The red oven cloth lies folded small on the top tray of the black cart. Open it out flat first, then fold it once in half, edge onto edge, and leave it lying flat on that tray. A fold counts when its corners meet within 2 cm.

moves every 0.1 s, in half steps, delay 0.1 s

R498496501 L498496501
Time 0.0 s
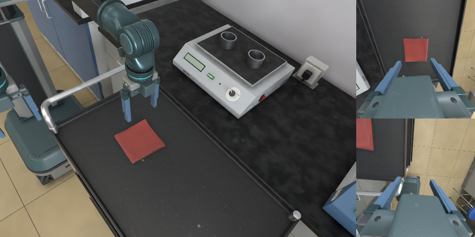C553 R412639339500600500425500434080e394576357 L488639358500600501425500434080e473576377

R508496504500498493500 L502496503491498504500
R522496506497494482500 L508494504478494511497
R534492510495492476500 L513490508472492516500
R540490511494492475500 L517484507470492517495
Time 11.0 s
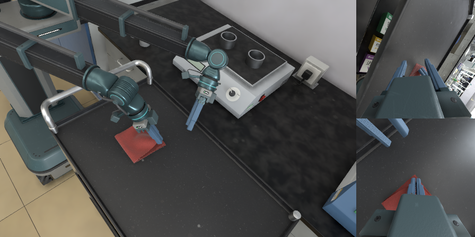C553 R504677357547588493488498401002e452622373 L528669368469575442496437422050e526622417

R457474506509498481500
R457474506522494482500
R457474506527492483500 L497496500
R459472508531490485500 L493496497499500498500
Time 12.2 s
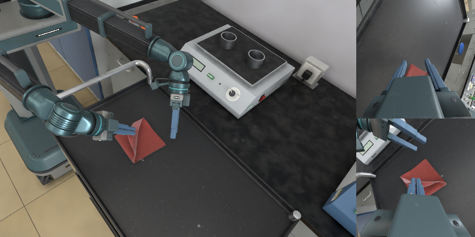C553 R482666357560571537504544410002e425622351 L515672359501580440484440421050e496622413

R493496490 L478512486519490472500
R495496496 L479512491523492474500
L481510494524490475500
L482506496525490477505
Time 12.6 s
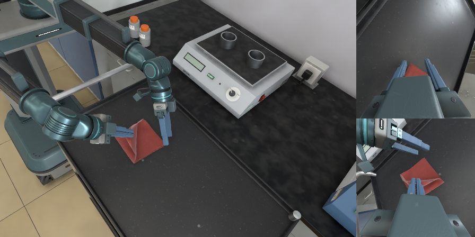C553 R481666356559571539504545411002e425622348 L510676357525586455479460411050e476622402

L485502496525492477500
L484500499525492480510
L486502501527492486500
L487504502527492493517
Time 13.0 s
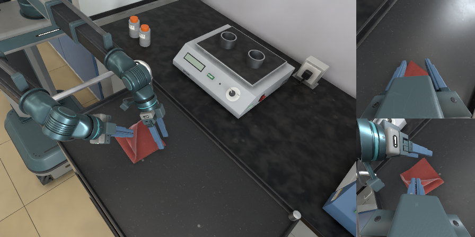C553 R481666356559571539504545411002e425622348 L507677356540588474480481404060e465622391

L488510501530494501500
L488512501530494508500
L494508502519496506500
L497500502
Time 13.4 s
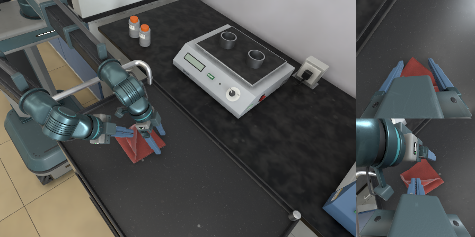C553 R481666356559571539504545411002e425622348 L505679356539592493484499401068e465622382

hold
hold
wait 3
R498494501502500499500
hold
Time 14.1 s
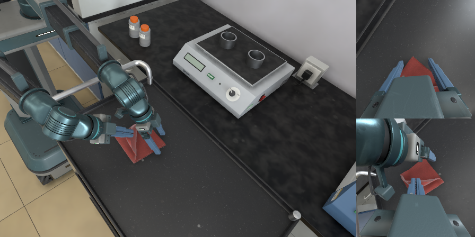C553 R481666356559571539504545411002e425622348 L505680356539592494484500401068e465622380

hold
hold
L495498511501496502500
L492500520501492504500
L495506516501494512500
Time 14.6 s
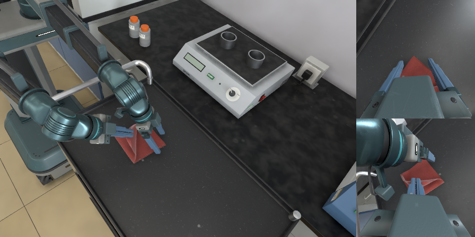C553 R481666356559571539504546411002e425622348 L504680358538592495486500401068e465622380

L497510507501498519500
L500512500502500523500
L498510501502500523500
L498506501501500519500
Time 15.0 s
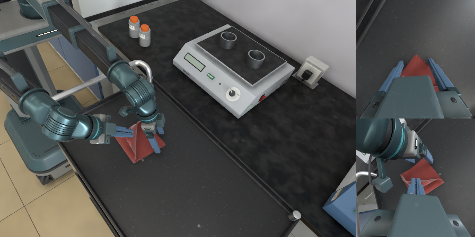C553 R481666356559571539504546411002e425622348 L504683359524597497488500401068e472622381

L498502501502500513500
L498500501501500509500
hold
hold
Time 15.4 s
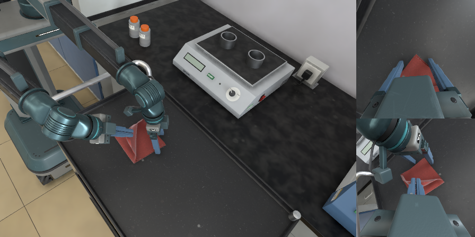C553 R481666356559571539504546411002e425622348 L504684359515599498488500401068e478622379

R498498501
hold
R498500501 L500500500
R498504501 L500504500
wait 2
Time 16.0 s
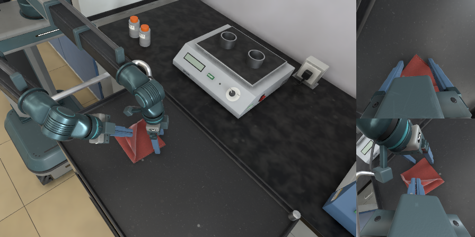C553 R480666356559570539504546411002e425622348 L504684359515599499488500401068e478622379

hold
L502508496500500507500
L502508496501500514500
L503504498500500500500
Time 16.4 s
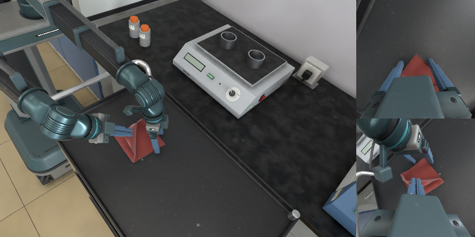C553 R480666356559570539504545411002e425622348 L503684360513599499488500401068e480622379

L505504496
R505504496 L505504496500500497500
hold
hold
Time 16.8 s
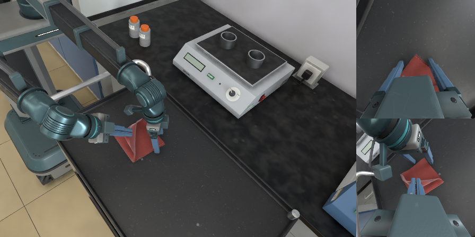C553 R480666356559570539504545411002e425622348 L503684360513599499488500401068e480622379

L503504498500500500500
hold
hold
hold
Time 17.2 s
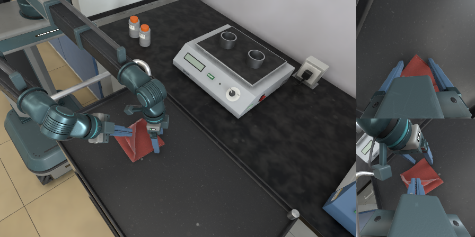C553 R480666356559570539504545411002e425622347 L503684360512599499488500401068e480622379

L505504496500500497500
L506502495
R504500499 L506500495
L504498495
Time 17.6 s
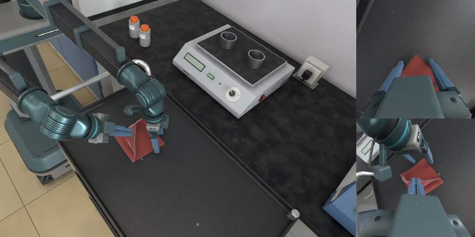C553 R480666356559570539504545411002e425622348 L503684360513599499488500401068e479622379

R503504498 L503504498
hold
L502504499500500500500
L505504496
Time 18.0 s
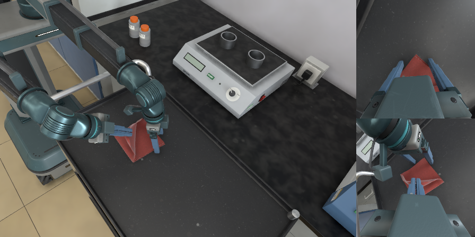C553 R480666356559570539504545411002e424622348 L503684360513599499488500401068e479622379

hold
hold
L503504498500500500500
hold
hold
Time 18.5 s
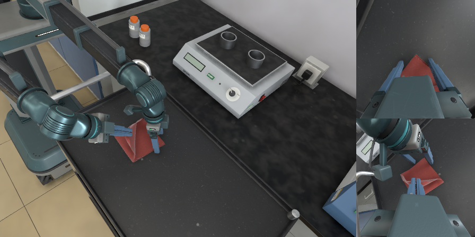C553 R480666356559570539504545411002e424622348 L503684360513599499488500401068e479622379

hold
L507504493500500503500
L510504490
hold
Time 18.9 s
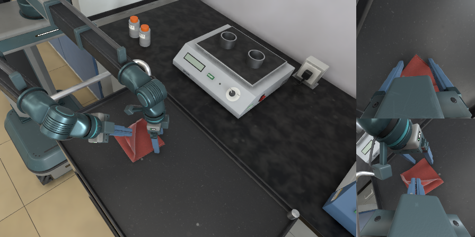C553 R480666356560570539504545411002e425622348 L503684360511599499488500401068e480622379

hold
hold
L505502496499500491492
L505500496497500485485
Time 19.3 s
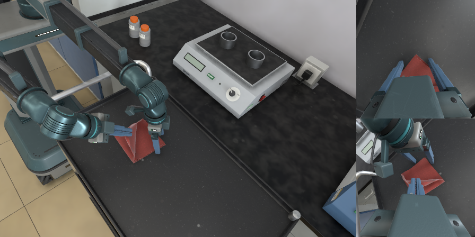C553 R480666356560570539504545411002e424622348 L504684359512599499488500401068e481622378

L505496496497500482500
L503494498497500482500
L503494498
L502494499499500496500
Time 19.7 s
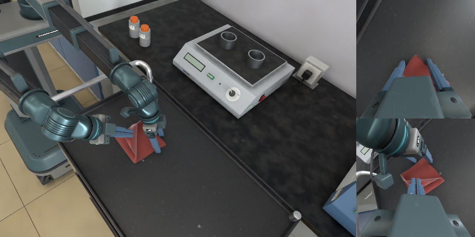C553 R481667356559570539504546411002e425623348 L505684359524597497488500401053e473623380

L499494498499500498500
R498496501
hold
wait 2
L498490501500500493500
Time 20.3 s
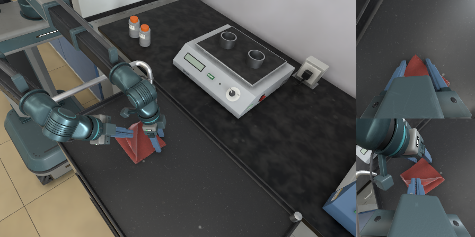C553 R481667356559571539504546411002e424622348 L505683359525597497488500401053e473622380

L498486501498500487500
L498488501499500491500
hold
hold
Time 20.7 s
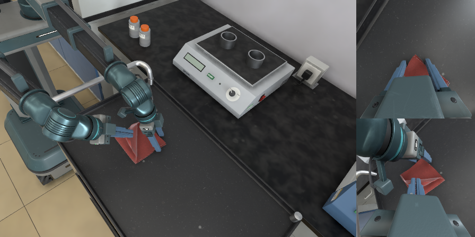C553 R481667356559571539504546411002e424622348 L504682359531595496488500401053e469622381

hold
L498494501500500500490
L498494501500500500490
L498494501500498500490
L498494501499498498490
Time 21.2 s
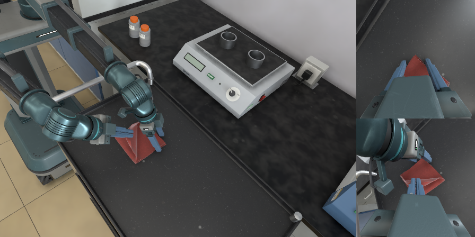C553 R481667356559571539504546411002e425622348 L505682359531595496488500401052e469622381

L498496501500498500490
L498496501500498500490
L498496501500500500490
L498496501500500500490
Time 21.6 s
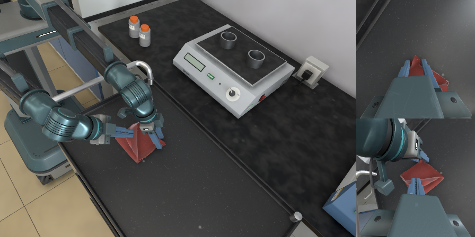C553 R481667356559571539504546411002e425622348 L505682359531595497490500401032e469622380

L498496501498498501495
L498496501497498500490
hold
L498496501500498500495
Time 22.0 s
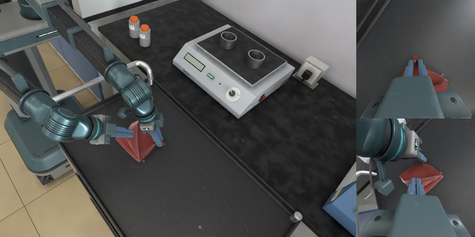C553 R481667356559571539504546411002e425622348 L505682359531595496490499400012e469622381

hold
L499496498500500500495
hold
L498496501500498500500
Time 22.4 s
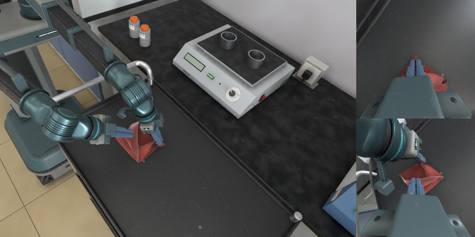C553 R481667356559571539504546411002e425622348 L505682359531595496491499400003e469622381

hold
hold
hold
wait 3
R499490498499502496500 L500496500487498502500
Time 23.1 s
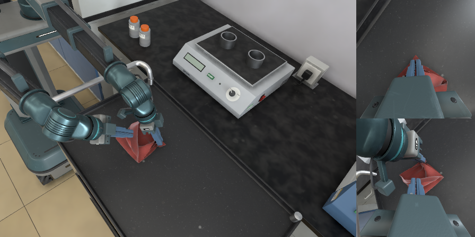C553 R481667356559571539504546411002e425622348 L505682359531595497492499400003e469622380

R500486493499504491500 L499494498472496506500
R500482493497504490500 L498490501467496506500
R500482493497504490500 L497486500467496506500
R500482493499504488500 L499484498469496508500
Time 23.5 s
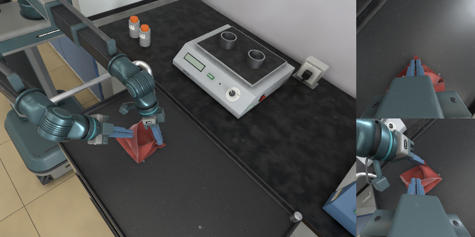C553 R481665354564567537505544410002e422622348 L505682359527594480495480402003e470622389

R501480492499504488500 L499480498469496508500
R501480492499504488500 L499476498469496508500
R499480491497504490500 L500472500468496511500
R499480491497504490500 L500470500468496511500
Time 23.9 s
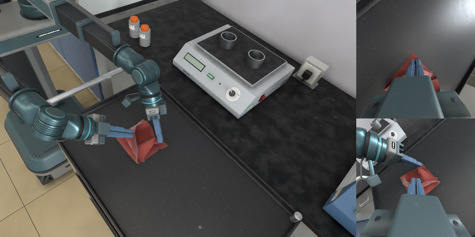C553 R481661352572561533506542410002e418622348 L505677358521587456501454411003e473622403

R500480493497504490500 L497468500471496508500
R499486496500504493500 L497478500482498506500
hold
R498496501
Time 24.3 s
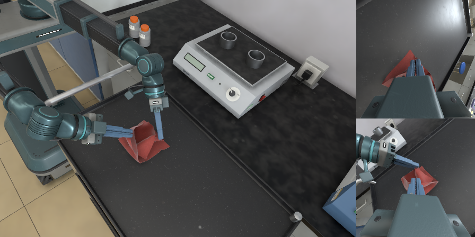C553 R481659351576558531505541409002e416622348 L505674358518581445505443418003e474622409

hold
hold
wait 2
R499488498499500496500 L497480500485500503500
R500480493497502490500 L497462500471498508500
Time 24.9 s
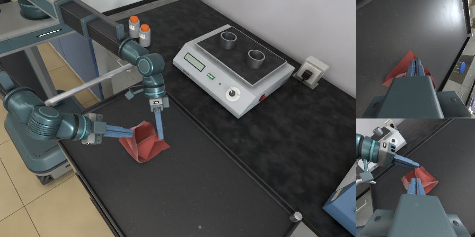C553 R481659351576558531506541409002e416622348 L505673358518581444505442419003e474622409

R501474492498504487500 L500454500468496513500
R502472489497506485500 L500454500467494516500
R502470489495506484500 L502452499468494518500
R502466489494504482500 L503450500470494519500
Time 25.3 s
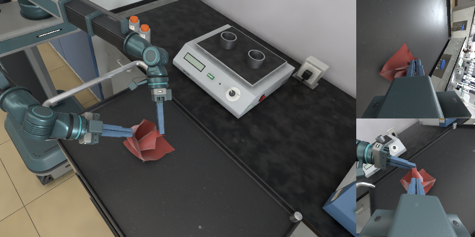C553 R482653348583549526507538408002e412622349 L505663357511565425517424437003e478622420

R503464488493504480500 L503450500471494521500
R502464486493506480500 L506450501471494521500
R502462486493506480500 L504448499472496523500
R504460485493506480500 L504448499473496524500
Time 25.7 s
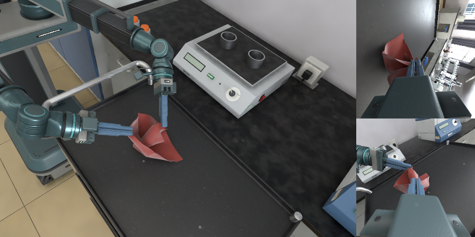C553 R483647345590538521508532405002e408622349 L506653357505549413533417455003e482622426

R505458484492506479500 L506448501474496526500
R504458482492506479500 L506448501474496526500
R504458482492506481500 L507448500476496528500
R504460482492506481500 L509448499476496528500
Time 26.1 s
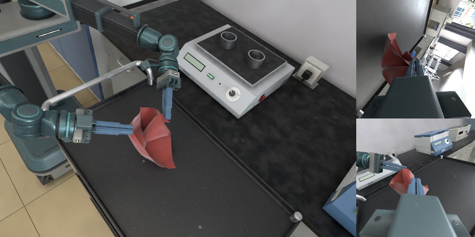C553 R484640341595527515508525404002e407622349 L508644357500535406549418470003e486622429

R506460481492506481500 L509448499477496526500
R508460480492506481500 L509450499478498528500
R506458478490508480500 L512448496478498528500
R508456477490508480500 L515448494478498528500
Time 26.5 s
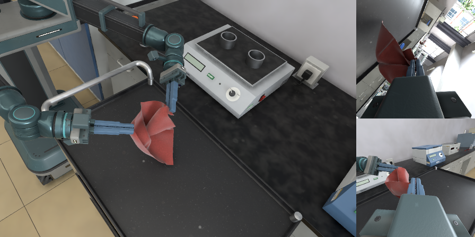C553 R486631336599513508506517402002e406622349 L511633356496516401568429486003e491622431

R508456477490508480500 L519446492478500531500
R508456474489510481500 L523448488478502531500
R509456471489510481500 L527450486481502531500
R512456469490508480500 L529452486481502531500
